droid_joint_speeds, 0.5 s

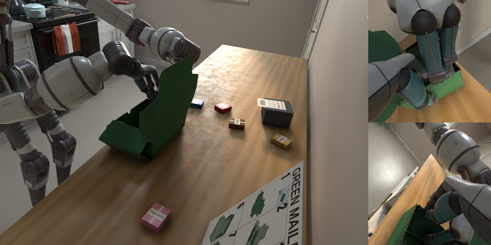R joints 44 20 -34 105 60 -70 -51, 648 63 951, 32 20 -93, -1 98 20, 0, tips 20 50 153, 30 63 155, 6 61 154. L joints 64 29 -54 82 85 -74 -57, 708 48 900, 1 -1 -100, 6 100 -1, 28, tips 22 -29 153, 28 -78 156, 5 -77 150. Torso joints 537. Base. Camera 1086 -780 1416, -29 80 -52, 92 38 7

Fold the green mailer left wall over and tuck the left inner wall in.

[-0.01, 0.00, 0.00, 0.00, 0.00, 0.00, 0.00, 1.00, 0.000, 0.000, 0.000, 0.000, 0.000, 0.000, 0.000, 0.000, 0.000, 0.02, 0.01, 0.01, 0.04, 0.01, -0.03, 0.04, 0.73, -0.001, 0.022, 0.002, 0.000, -0.010, -0.001, 0.000, -0.015, 0.002, 0.001, 0.000, 0.000, 0.000]
